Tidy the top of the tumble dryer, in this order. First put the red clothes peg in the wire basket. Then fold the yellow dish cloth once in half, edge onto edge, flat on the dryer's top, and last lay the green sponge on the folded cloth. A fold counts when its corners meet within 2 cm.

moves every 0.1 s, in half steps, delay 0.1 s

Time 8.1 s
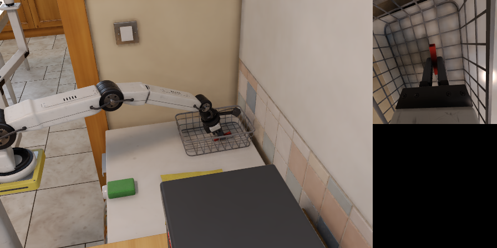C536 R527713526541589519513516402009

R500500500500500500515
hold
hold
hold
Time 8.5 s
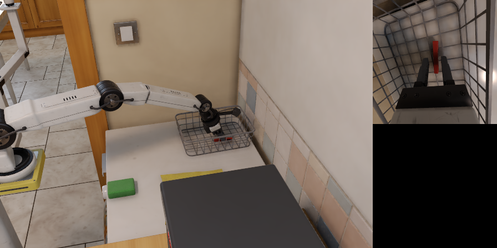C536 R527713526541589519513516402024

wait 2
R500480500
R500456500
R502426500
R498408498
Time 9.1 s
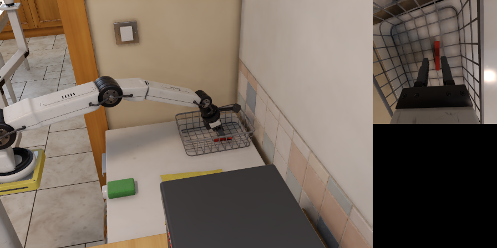C536 R527707526541589519513516402024

R492400489499500504500
R480410471497500508500
R464448444494500515500
R447490421489500521500
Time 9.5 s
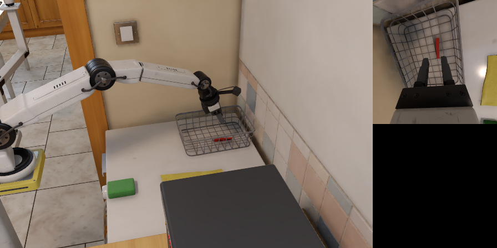C536 R524688521538591518512515402024

R437516407486498524500
R436522405488498524500
R436524405488500524500
R437524407488500524500
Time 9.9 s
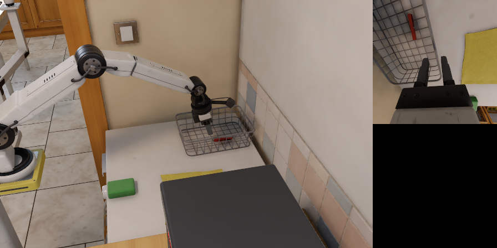C536 R511690502521597511511508401024

R439528408488498524500
R441538412488498523500
R452554430489500519500
R467566450492500513500
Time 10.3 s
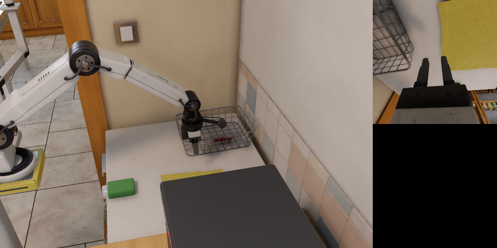C536 R497699482504600502511501401024

R482560473497500508500
R493544491499500504500
R500522498
hold
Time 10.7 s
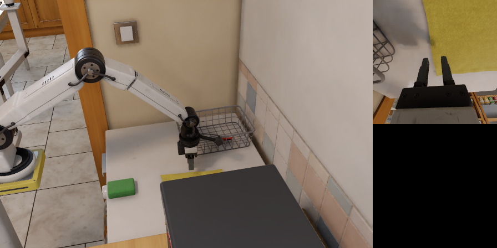C536 R495709479500600500511500401024

R500500500
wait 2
R504516501
R506534499
R505542497
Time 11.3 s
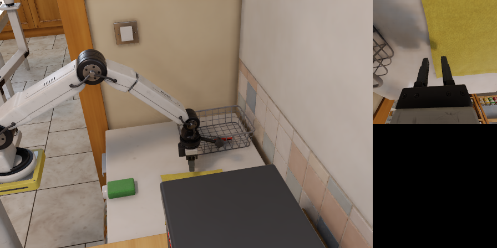C536 R495711479500600500511500401024

R504538499
R502528500
R500520500
R500510500
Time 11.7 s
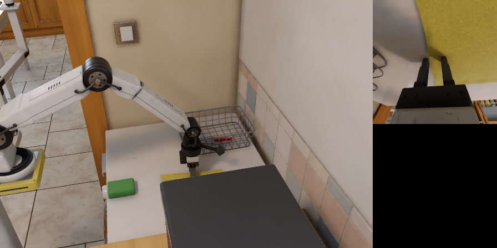C536 R496718479500600500511500401024

hold
hold
R498510500500500500490
R498510500500500500490
R498508500500500500490
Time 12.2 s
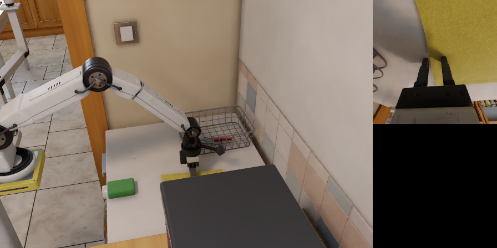C536 R496718478501600500511500401016

R498508502502500502493
R498510502502500502493
hold
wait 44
R496498497
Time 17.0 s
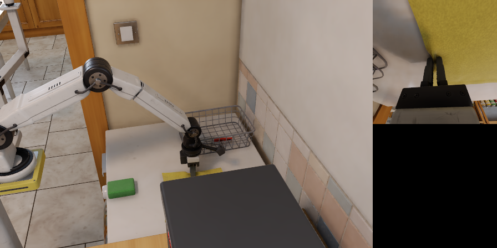C536 R496718478500600500510500401006

R497480491
R501456480
R505434470
R504432458
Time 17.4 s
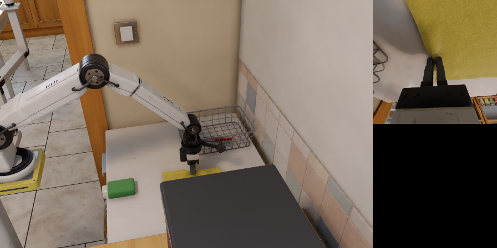C536 R496712476500600500510500401006

R506438448
R508450436
R509464427
R508484422
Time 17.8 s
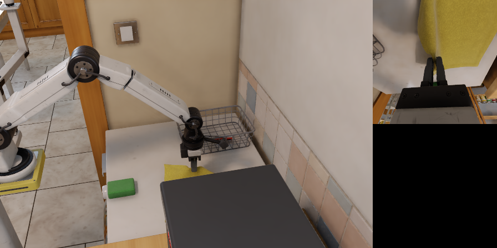C536 R498699462500600500510500401006

R510500421
R510516421
R509530425
R508542434
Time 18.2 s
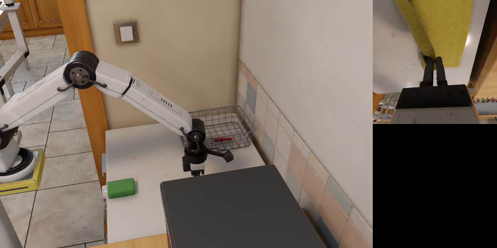C536 R500701445500600500510501401006

R506554444
R504554460
R502548476
R502534488
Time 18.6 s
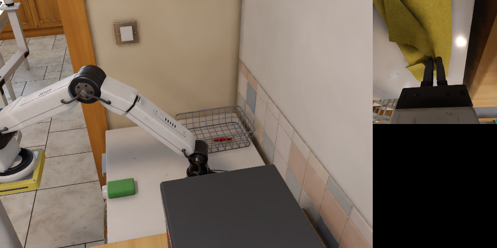C536 R500712436499600500510500401006

hold
R500504500
hold
hold
R500500500500500500518
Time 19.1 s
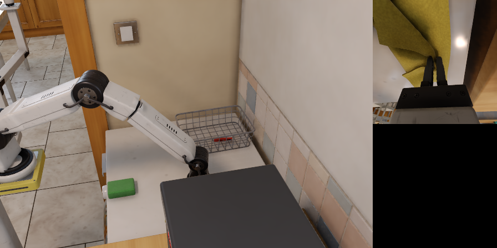C536 R500714436500600500510500401006

hold
hold
hold
R500500498
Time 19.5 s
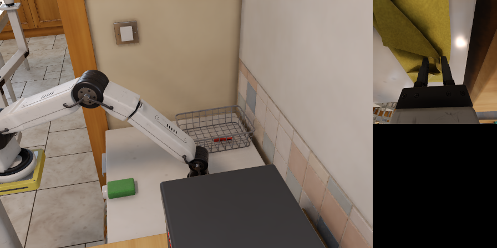C536 R500714436500600500510500401024

R502502486
R504506472
R504506462
R504500460
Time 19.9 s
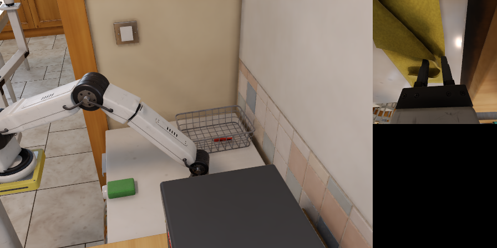C536 R501715431500600500510500401024

R504488460
R503474464
R499452478
R491434495
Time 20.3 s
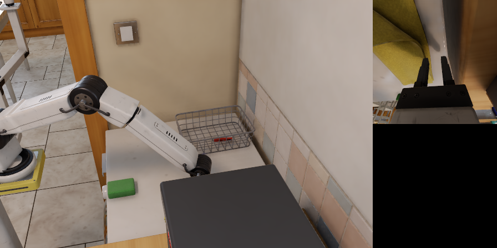C536 R502711424500600500510500401024

R469430507
R445438514
R426448519
R416456522
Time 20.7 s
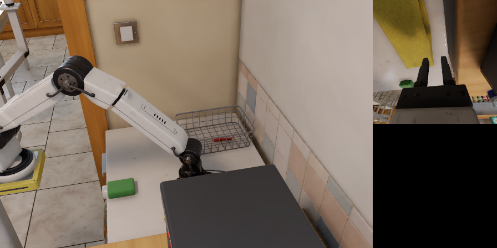C536 R493698426500600500510500401024

R416462522
R424468519500500500500
R443476514
R462484508
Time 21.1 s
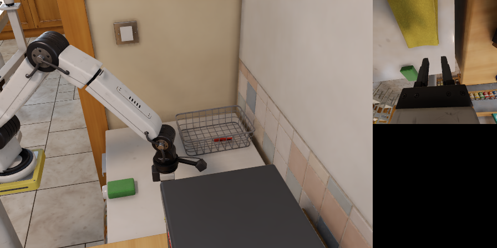C536 R477690430500600500510500401024

R481492503
hold
hold
hold
R484504514500498500540
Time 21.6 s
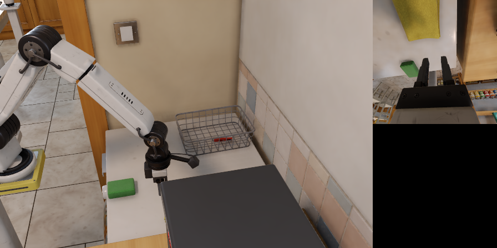C536 R473688431500600500510500401024

R465508529500498500540
R444510546500496500540
R428514560500496500540
R417516568500494500540
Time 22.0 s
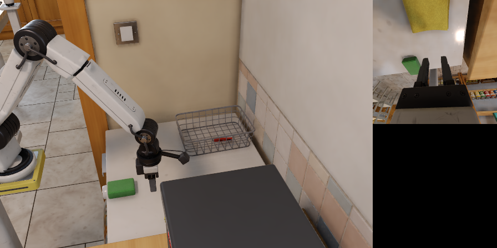C536 R465690438500600500513500401024

R413518570500494500540
R413518570500494500531
R415522568
R426538560500496500500
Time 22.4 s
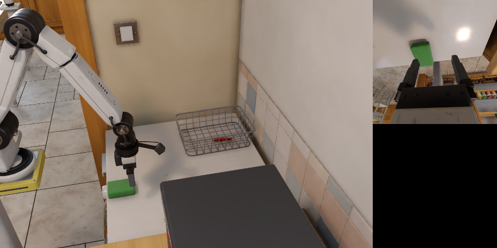C536 R447694453500600500517500401067

R440552548
R466552527502496502500
R486542512
R497524504500500500500
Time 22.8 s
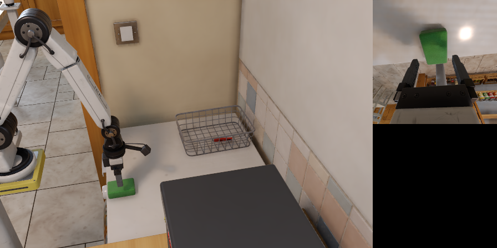C536 R436705461500600500519500402067

hold
hold
hold
R499514496
R499526496
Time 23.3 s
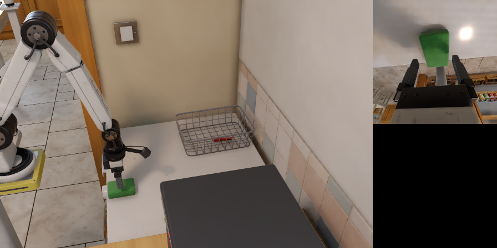C536 R436706462500600500519500402067

R499536496
R500538498
R500534500
R500526500
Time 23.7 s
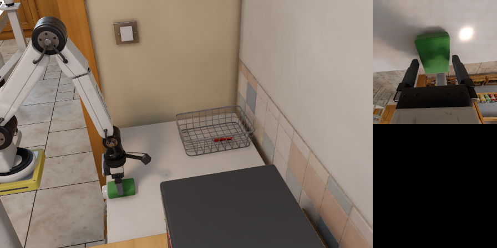C536 R436713461500600500519500402067

R500514500
hold
R500500500
hold
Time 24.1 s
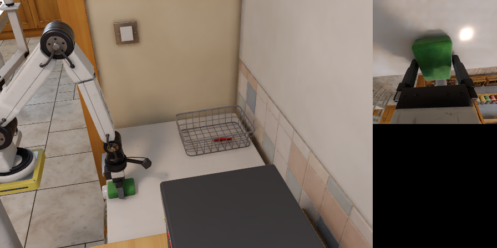C536 R436716461500600500519500402067

hold
R500500500500500500476
hold
hold
hold
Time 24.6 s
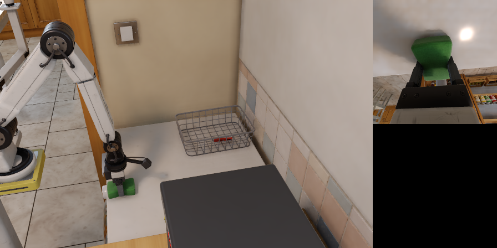C536 R436716461500600500519500402045

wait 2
R500480500
R502458500
R513434496
R530422490
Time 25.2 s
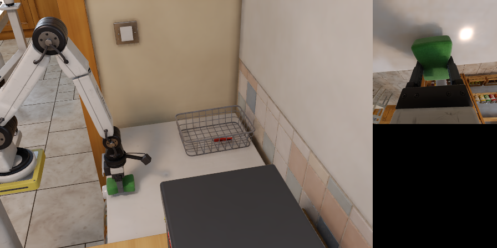C536 R437708460500600500519500402045

R559432483500502500500
R585454476500504500500
R599478473500504500500
R602494471500504500500
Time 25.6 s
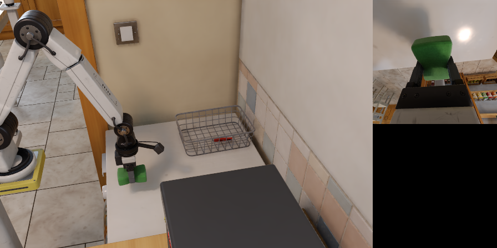C536 R453697456500600500517500401045

R604500469500504500500
R606500470500504500500
R606500470500504500500
R604502469500504500500
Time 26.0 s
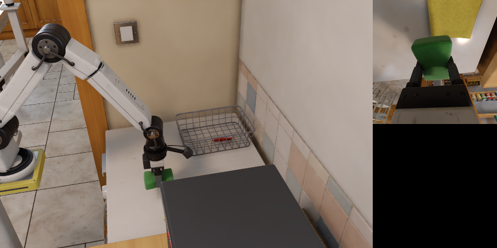C536 R472697450500600500514500401045

R604502469500504500500
R600508471
R585526476500502498500
R566546482500502498500
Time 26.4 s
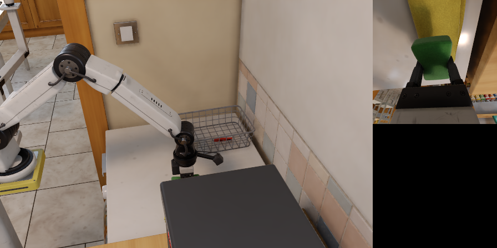C536 R495700443499600500512500401045

R538558490
R515560496
R502550500
R498534500
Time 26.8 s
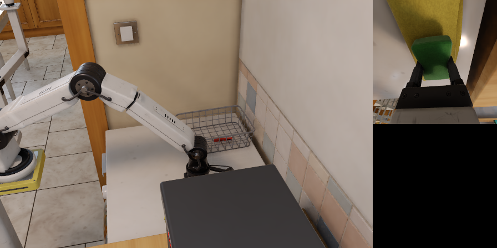C536 R500711442500600500511501401045

R500518500
R500506500
hold
hold
R500500500500502500523
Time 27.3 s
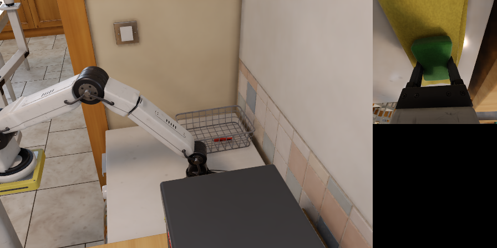C536 R500714442500600500511500401045

hold
hold
hold
R500498500
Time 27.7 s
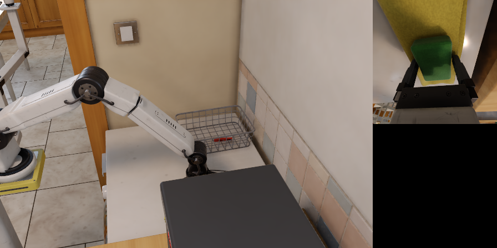C536 R500714442500600500510500401068

R500480500
R500460500
R496438501
R490426500
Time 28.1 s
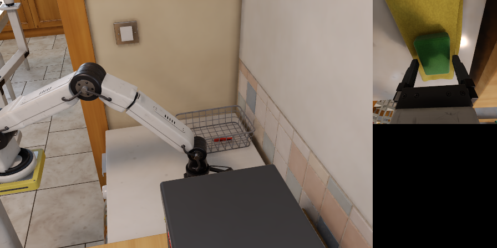C536 R500708442500600500510500401068

R474418500
R457416502
R447420502
R445430502
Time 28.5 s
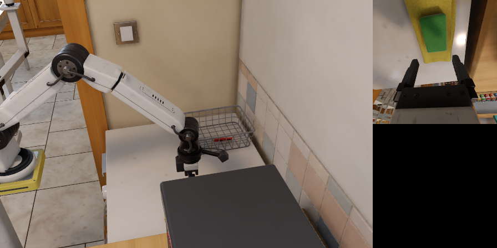C536 R492689442500600500510500401068

R455448501
R472466500
R486484500
hold
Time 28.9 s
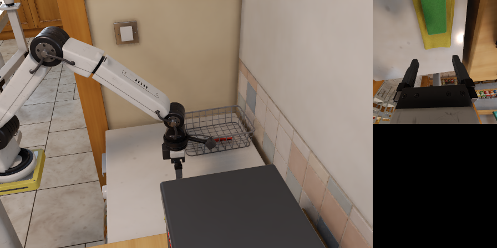C536 R485681442500600500510500401068

hold
hold
hold
hold
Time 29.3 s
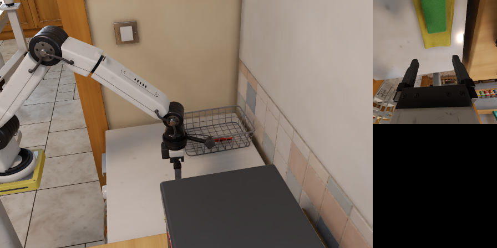C536 R485681442500600500510500401068

hold
hold
hold
hold
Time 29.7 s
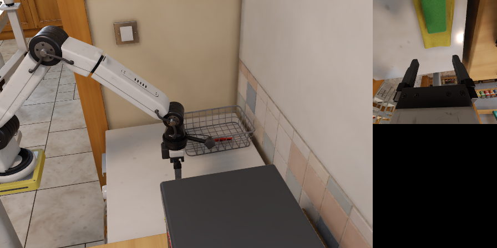C536 R485681442500600500510500401068

done
